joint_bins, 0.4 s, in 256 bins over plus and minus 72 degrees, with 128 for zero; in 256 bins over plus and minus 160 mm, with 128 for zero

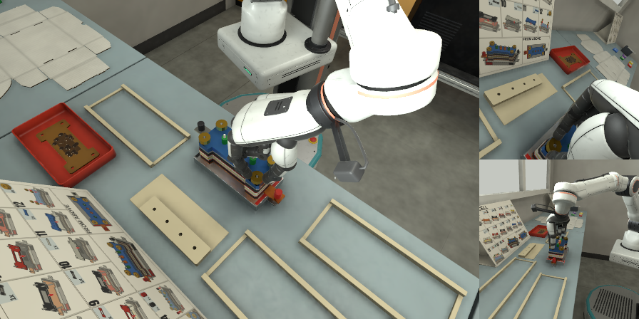R joints -65 43 59 -72 117 80, 443 529 101, 1 1 -100, 61 -79 0, 7, tips 18 47 176, 22 86 178, 9 64 89, -14 61 80, -31 59 72. Torso joints 428. Base. Camera 632 753 561, -32 -48 -82, -85 53 2

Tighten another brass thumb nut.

129 137 113 119 150 125 0 128 128 128 128 128 128 128 128 128 128 128 128 128 128 128 128 128 128 128
